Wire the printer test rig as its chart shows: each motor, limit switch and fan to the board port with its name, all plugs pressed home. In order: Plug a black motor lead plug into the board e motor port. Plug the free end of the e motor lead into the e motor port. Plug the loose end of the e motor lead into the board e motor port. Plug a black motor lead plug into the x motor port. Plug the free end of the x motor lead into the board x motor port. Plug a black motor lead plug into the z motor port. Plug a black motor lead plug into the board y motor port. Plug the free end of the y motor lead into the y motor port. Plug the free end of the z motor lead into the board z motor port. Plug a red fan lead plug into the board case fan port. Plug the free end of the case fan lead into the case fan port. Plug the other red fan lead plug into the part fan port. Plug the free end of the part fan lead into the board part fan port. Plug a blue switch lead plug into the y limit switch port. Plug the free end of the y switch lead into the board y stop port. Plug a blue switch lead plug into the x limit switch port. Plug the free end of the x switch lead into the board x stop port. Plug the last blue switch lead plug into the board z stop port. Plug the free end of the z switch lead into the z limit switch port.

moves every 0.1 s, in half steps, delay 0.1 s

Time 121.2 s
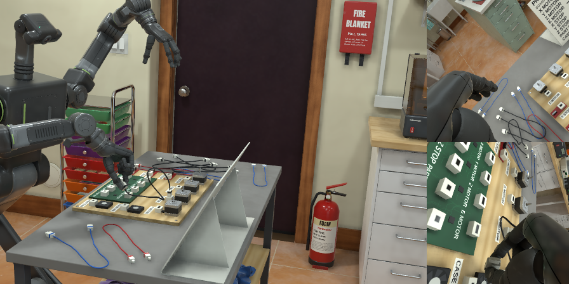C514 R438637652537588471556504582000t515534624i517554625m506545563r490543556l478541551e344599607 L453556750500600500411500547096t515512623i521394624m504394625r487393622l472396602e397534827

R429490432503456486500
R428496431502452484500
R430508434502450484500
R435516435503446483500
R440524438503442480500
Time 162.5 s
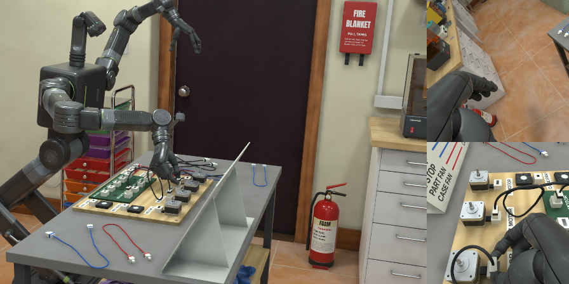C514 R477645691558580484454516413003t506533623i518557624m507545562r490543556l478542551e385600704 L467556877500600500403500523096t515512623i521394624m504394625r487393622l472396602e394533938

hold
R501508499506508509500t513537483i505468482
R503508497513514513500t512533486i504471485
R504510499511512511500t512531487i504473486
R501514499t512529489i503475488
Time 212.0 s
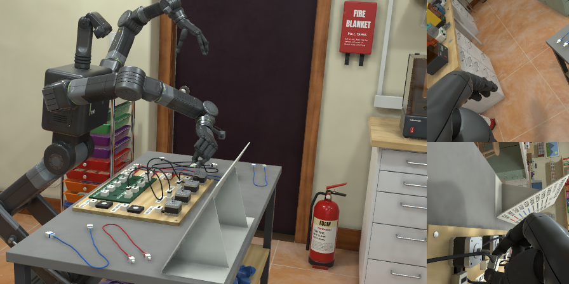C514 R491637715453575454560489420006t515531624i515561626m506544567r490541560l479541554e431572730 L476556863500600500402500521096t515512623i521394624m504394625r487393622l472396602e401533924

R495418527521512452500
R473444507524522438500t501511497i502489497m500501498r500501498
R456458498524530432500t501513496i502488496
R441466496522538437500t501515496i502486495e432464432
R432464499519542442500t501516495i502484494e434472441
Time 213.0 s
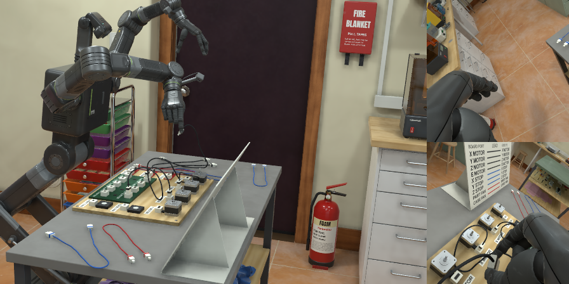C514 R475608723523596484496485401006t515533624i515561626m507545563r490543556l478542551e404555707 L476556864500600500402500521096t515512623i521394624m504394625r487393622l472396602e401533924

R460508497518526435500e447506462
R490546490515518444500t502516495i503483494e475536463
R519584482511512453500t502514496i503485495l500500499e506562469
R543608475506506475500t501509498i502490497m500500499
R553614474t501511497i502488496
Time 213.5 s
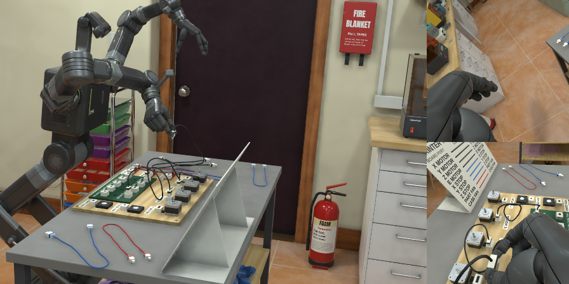C514 R470614721566574487473507404006t515532624i516561626m507545563r490543556l478542551e395560698 L475556864500600500402500521096t515512623i521394624m504394625r487393622l472396602e401533924

R553606477t501513496i501487496
R544592482t502516495i502485495
R531564486t502518494i502483494
R517538492t502519494i503481493
R507518496
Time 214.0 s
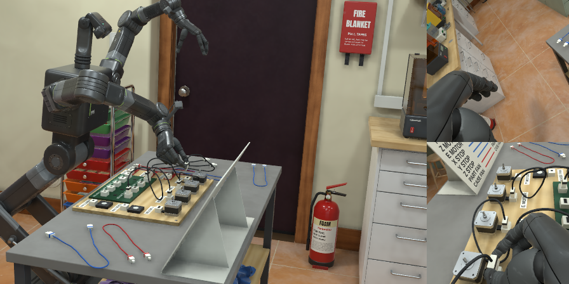C514 R482639716568572487472509404006t515532624i515561626m507545562r490543556l478542550e405573698 L476556863500600500402500521096t515512623i521394624m504394625r487393622l472396602e401533924

Rt501514496i502486495
Rt501509497i502490497
hold
hold
Rm500500501
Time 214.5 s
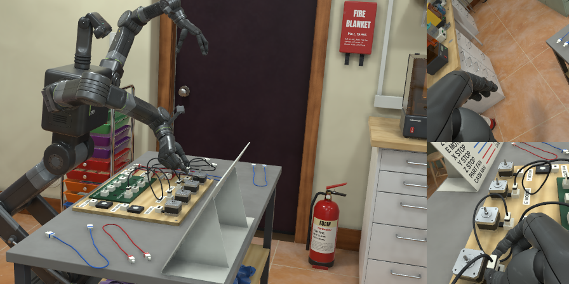C514 R483642716568572487472509404007t515532624i516561626m507545562r490543556l478542550e406575699 L476556863500600500402500521096t515512623i521394624m504394625r487393622l472396602e401533924

hold
hold
hold
hold
R500506500
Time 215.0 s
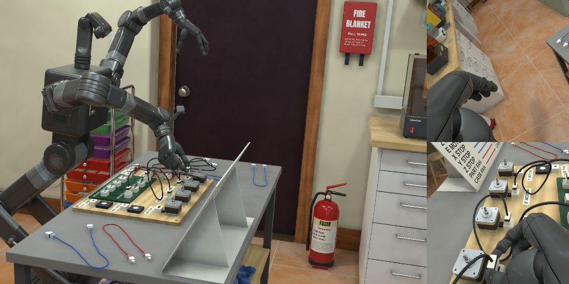C514 R483642716568572487472509404007t515532624i516561626m507545563r490543556l478542550e406575699 L476556863500600500402500521096t515512623i521394624m504394625r487393622l472396602e401533924

R500512500499502499500
R497516500
R497512500500502500500
hold
hold
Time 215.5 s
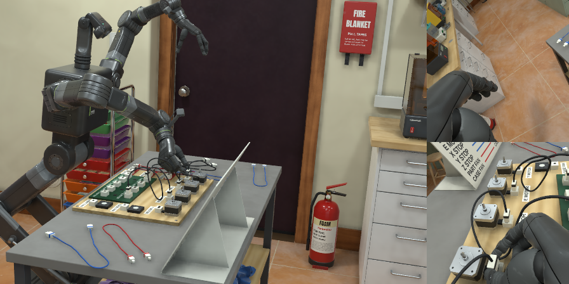C514 R483644716568572486471509405007t515532624i516561626m507545563r490543556l478542550e407576699 L476556863500600500402500521096t515512623i521394624m504394625r487393622l472396602e401533924

Rt501512497i501488496
Rt501513497i501487496
Rt501515496i502485495
R499502501497500497500t502525491i504476490r500500501l501500501
R497506503492498497500t504536483i507465482
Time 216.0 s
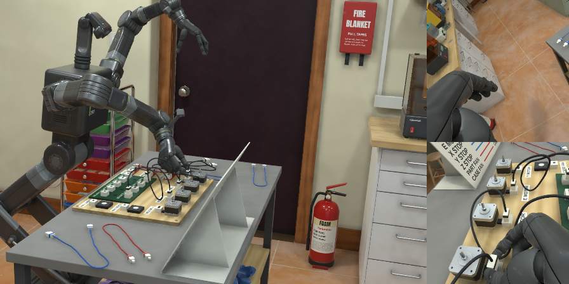C514 R483645716568572486471509405006t516532624i515561626m507545563r490543556l478542550e408576699 L476556863500600500402500521096t515512623i521394624m504394625r487393622l472396602e401533924

R496508501492498497500t505539480i505462478
R497510500496498499500t508536482i498465480r499500499
R497520500t511536482i504463479e506504503
R497526500t512539480i506462478e508504506
R496526501t508539480
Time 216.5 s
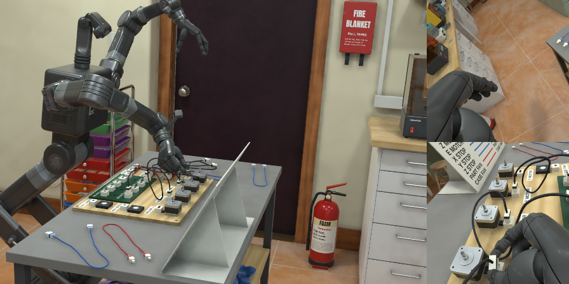C514 R483645716571569483472505404004t512533624i518560626m507545563r490543556l478542551e409577700 L475556864500600500402500521096t515512623i521394624m504394625r487393622l472396602e401533924

R497526500501500504500
R497522500
R496518499
R496514499
R497512497
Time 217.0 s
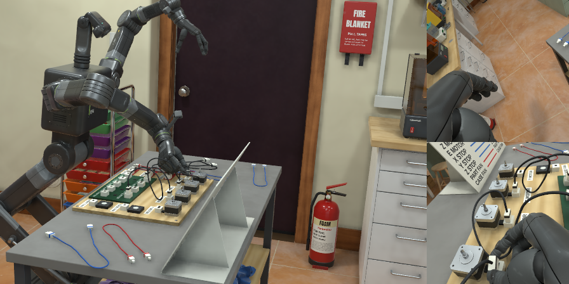C514 R483645716571568483473504404005t511533624i517559625m507545563r490543556l478542551e410576701 L475556864500600500402500521096t515512623i521394624m504394625r487393622l472396602e401533924

R497510497
hold
hold
R497508497520512500500
R499508496534522498500
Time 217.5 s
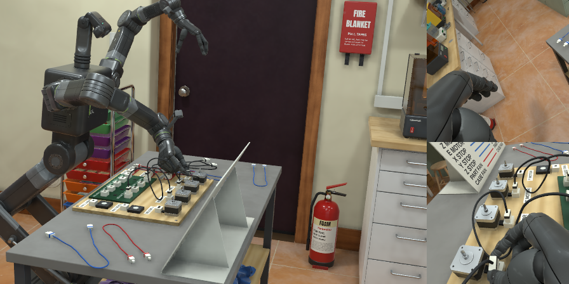C514 R483645716571569483473505404005t511533624i517559625m507545563r490543556l478542551e409576701 L475556864500600500402500521096t515512623i521394624m504394625r487393622l472396602e401533924

R497512497530518499500
R496520499
R496526501
R497530500
hold
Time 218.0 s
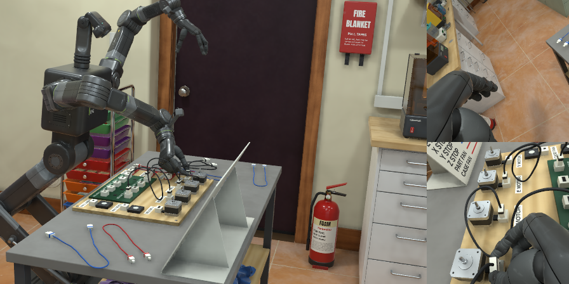C514 R483645715571569486463520409005t508532624i517558625m507545563r490543556l478542551e407577699 L475556864500600500402500521096t515512623i521394624m504394625r487393622l472396602e401533924

hold
R496522501
R496516501
R496512501
R496510501
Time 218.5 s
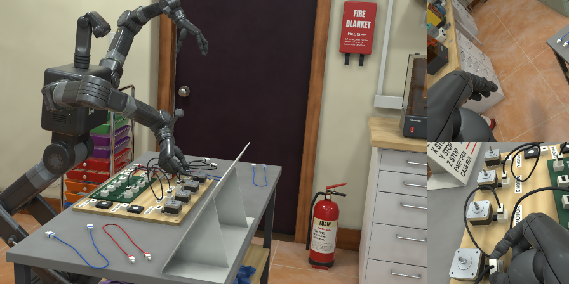C514 R483645715571569486463520409005t507531624i518556624m507545563r490543556l478542551e407577699 L475556864500600500402500521096t515512623i521394624m504394625r487393622l472396602e401533924

R496508501
hold
hold
R499510501
hold
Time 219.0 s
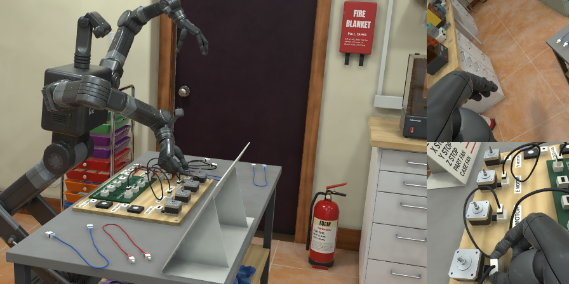C514 R483645715570570487463520409004t506531624i517556624m507545563r490543556l478542551e407577698 L475556863500600500402500521096t515512623i521394624m504394625r487393622l472396602e401533924

R500508503503504506500t514537483i505470483l500500499
R503504500510518519500t513533487i504474487
R504504501514526526500t513530489i503478489
R504508501512520519500t513527491i502480491r500501500
R501512501t513525492i502481492
